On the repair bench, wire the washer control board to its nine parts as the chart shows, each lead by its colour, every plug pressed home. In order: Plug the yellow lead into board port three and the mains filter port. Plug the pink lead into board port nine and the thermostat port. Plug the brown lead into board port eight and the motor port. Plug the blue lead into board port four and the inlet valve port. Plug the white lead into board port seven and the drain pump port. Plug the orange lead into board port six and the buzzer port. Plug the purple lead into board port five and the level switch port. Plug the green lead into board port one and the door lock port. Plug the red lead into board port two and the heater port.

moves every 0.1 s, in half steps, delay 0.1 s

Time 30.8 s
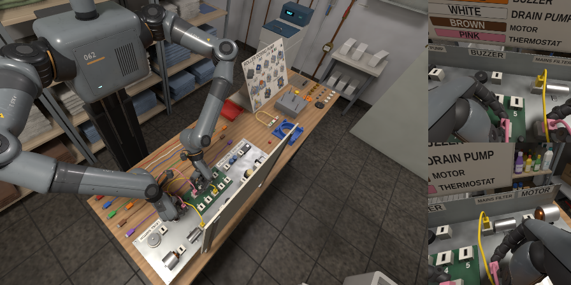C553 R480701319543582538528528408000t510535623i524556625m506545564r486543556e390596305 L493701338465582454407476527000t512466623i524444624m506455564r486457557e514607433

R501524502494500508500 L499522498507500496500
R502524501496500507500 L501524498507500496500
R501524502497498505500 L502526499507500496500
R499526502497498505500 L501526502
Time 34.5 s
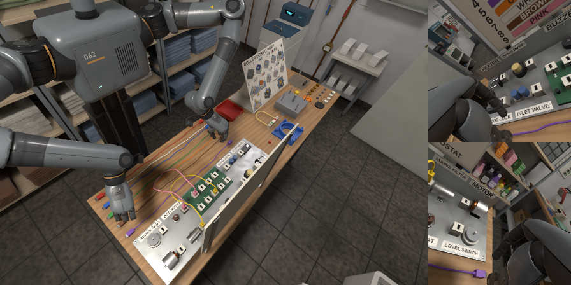C553 R434687308488598488541494409010t517528624i525565625m506544575r487540567e379575305 L516687397508599511405504532010t517472624i525435625m506456575r487460567e519580458

R463514497476492524500 L516512552528506477500
R465518496476490524500 L515518550528506477500
R471524494478492523500 L514526546528506477500
R478532496478492523500 L511536534527506479500
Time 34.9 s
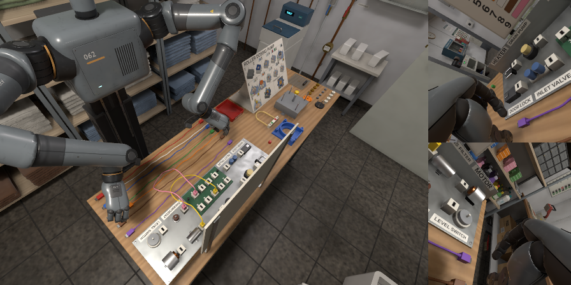C553 R425690306472591469549485414010t517528624i525565625m506544575r487540567e388578306 L519689409526591532409513538010t517472624i525435625m506456575r487460567e519582452

R485538500479492521500 L507542523525504480500
R490534501484494515500 L502534514518504484500
R494524502490496509500 L500522508512502490500
R497510503495498506500 L499510504
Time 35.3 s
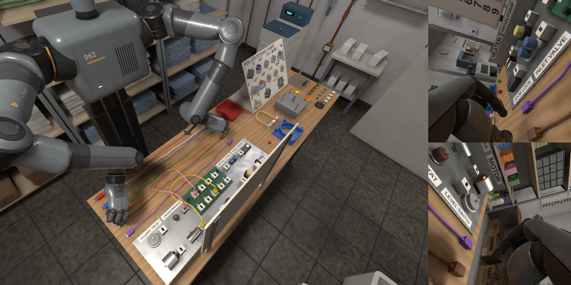C553 R421697305461580454556481419010t517528624i525565625m506544575r487540567e399588307 L522697415540579546412518545010t517472624i525435625m506456575r487460567e518591442

R498502501 L497502503502500499500
L498500501
hold
R500500500
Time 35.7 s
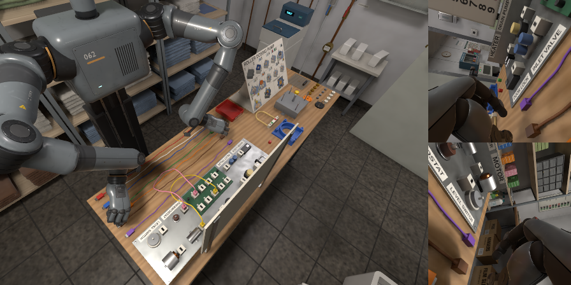C553 R421698305460578452557480420010t517528624i525565625m506544575r487540567e401590308 L521698416541577548413519545010t517472624i525435625m506456575r487460567e518593440

hold
R504510505495500504500 L499510502505502496500
R510530512486500510500 L499532509511502488500
R515546516484500515500 L499546511516504485500
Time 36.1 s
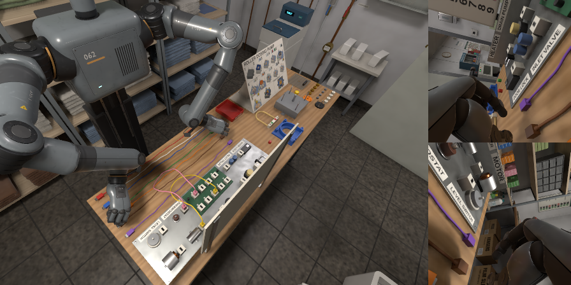C553 R421699306459577451557480421010t517528624i525565625m506544575r487540567e402591308 L521699416543576549413519546010t517472624i525435625m506456575r487460567e518594439

R515552516482500516500 L499550509518504484500
R510546514482498516500 L497544505516504485500
R505534509485498513500 L496534501514504485500e474548462
R499522504490500509500 L498522501510502491500e477528465
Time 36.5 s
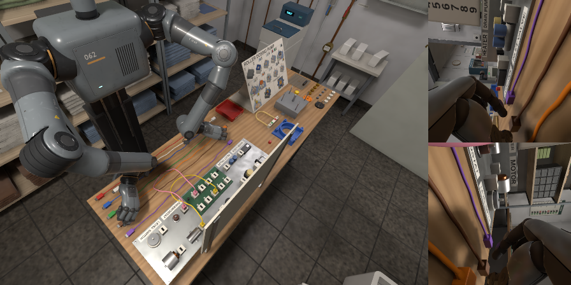C553 R424709308451564441560476424010t517528624i525565625m506544575r487540567e413607315 L522709418552564557417523551010t517472624i525435625m506456575r487460567e513607431

R498514501495500504500 L498512501e487508477
L499506498502500499500e494500487
hold
hold
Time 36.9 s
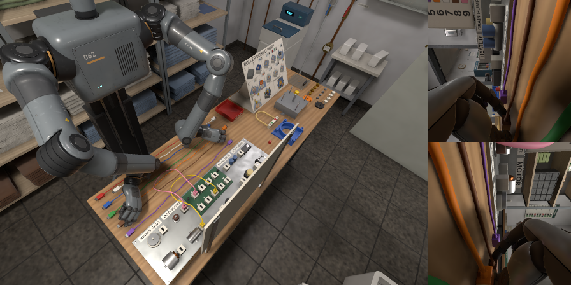C553 R424712309448559438561475425009t516528624i525565625m506544575r487540567e415612318 L521712418555558559418524553009t516471623i525435625m506456575r487460567e510611425

hold
Rt501505500i499494500 Lt501496500i499505500
R500502500
Rt501506500i499493500 Lt501495500i499506500
Rt501501499i500497499 Lt501496500i499506500
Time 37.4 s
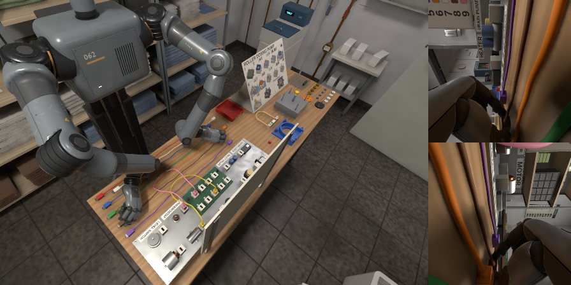C553 R424712309448559438561475425005t516531624i525561626m506544575r487540567e415612318 L521712418555558559418524553006t516470623i525439625m506456575r487460567e510611425

Rt501505498i499493497m500500499r500500499 Lt502499500i500503499
Rt502510497i499490496m500500497r500500497 L501500502t502494498i500507497m500500499r500500498
Rt501507499i499494498 Lt502489496i499511495m500500497r500500497
Rm500500497r500500497 Lr500500497
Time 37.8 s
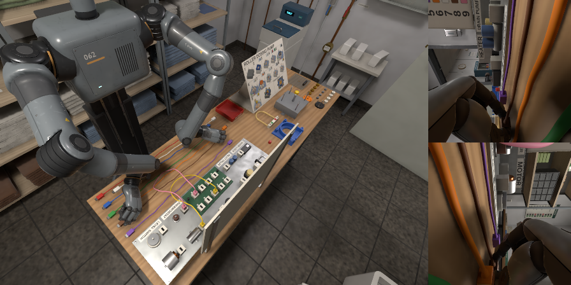C553 R424713309448559438561475425002t516532623i525559625m506544573r487541565e415612318 L521712418555558559418524553003t516468623i525441625m506456574r487460566e510611425

Rm500500497r500500497 L500500500t501494499i499506498m500500497r500500497
Rt502506498m500500497r500500497 Lt502496499i500504498m500500497r500500497
Lm500500497r500500497
Rm500500497r500501498 Lm500500497r500500497
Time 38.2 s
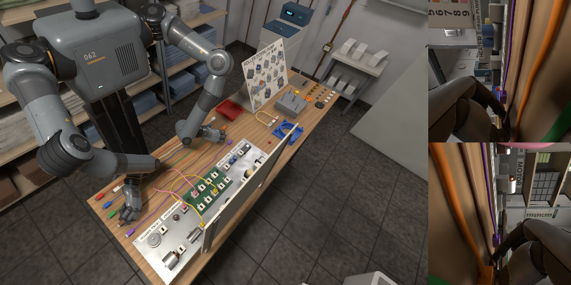C553 R424713309448559438561475425003t516532624i525559625m506544569r487541561e415612318 L521712418555558559418524553003t516468623i525441624m506456570r487459562e510611425

Lm500500497
R501494498502500499500t502509498i499491497m500500497r500501498 L499494496496500501500t501492498i499508498m500500497r500499498
R507482496506500494500r500501498 L497482490493500504500m500500497r500499498
R515466493513500488500m500501498r500501498 L494464481488500510500r500499498
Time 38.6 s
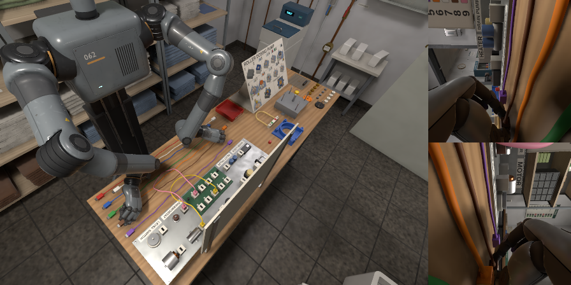C553 R424712308449560439561476425002t516532623i525559625m506544566r487542559e414609317 L521711418555560558418524552003t515468623i525441624m506456566r487459559e511609426

R522446489518502484500i499490497m500501498r500501498 L491444471480498517500t502492498i499508497m500499498r500499498
R525432486523502478500t502510497i499489496 L491428465475498522500t502491498i499509497
R526424484524502476500 L490424461473498523500r500499499
R528424483526502475500t503513496i499488495 L488424460472498523500t503489497i499511496
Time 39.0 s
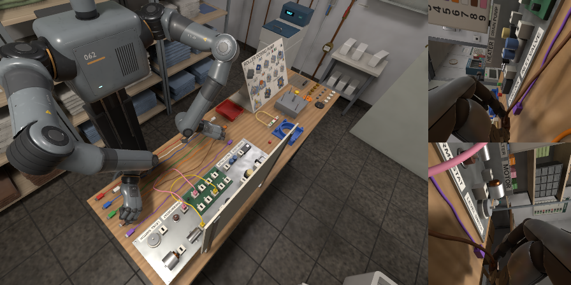C553 R429702307456573447558478422003t516533623i525559625m506545564r486543557e409596312 L520701412547573550415521549003t515468623i525442625m506455564r487458557e514596430

R528428483526502475500t504515495i499486494 L487426458472498525500t503491498i499509497
R532440482526502475500t504517495i499484494 L485438450472498525500t503489497i499511496
R537458478526502475500t504514496i499486495 L484458440472498523500t503487496i499513495
R546474471526500475500t503512497i499488496m500500499 L481478432473498523500t503492498i500508497m500500499
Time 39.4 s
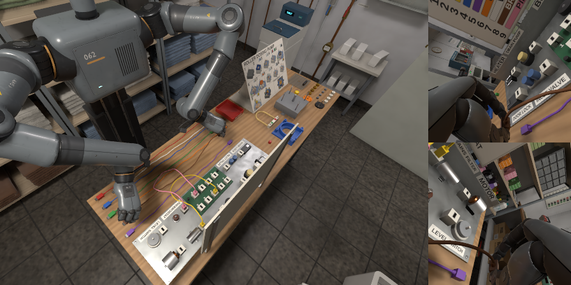C553 R436687304471589464553484417002t515533623i525558625m506545564r486543557e393577307 L516685401531589532411515544002t515467623i525441625m506455564r486457557e517579441

R550488466528500475500t504514496i499486494 L482490426474498525500t503490497i499510496
R552496465528502475500t504516495i499484493 L481496424472500525500t503492498i499508497
R553498467526502475500t504518494i498482492 L481496424470500524500t503490497i499510496
R551496468526502475500t505520492i499480491 L479496425470498524500t503488496i499512495
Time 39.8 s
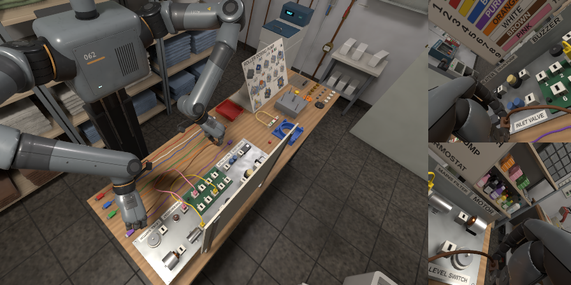C553 R447684298488598484550492414002t515533623i524558625m506545563r486543557e382574306 L511683385514598513409508540002t515467623i525441625m506455563r486457557e517578444

R551496468526502475500t505520493 L479496425472498523500t503486496i499514495
R550498466526502475500 L479498425472498523500t504484495i499516494
R552498465527502473500 L479498423472498525500t504482494i498518492
R552498465527502473500 L479500423470498526500t504482494i498519492
